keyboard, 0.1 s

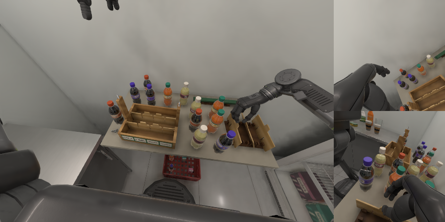R 351 434 307, -7 94 -33, -99 -1 17, 17, tips 15 31 124, 24 63 126, 6 63 125, -10 40 66, -21 39 59. L -148 42 342, 0 100 0, -12 0 -99, 96, tips 15 12 123, 24 -105 124, 6 -106 125, -10 -40 66, -22 -39 60. Head 7 50. Camera 1483, 0 77 64, 100 0 0

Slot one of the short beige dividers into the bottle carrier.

R> f1
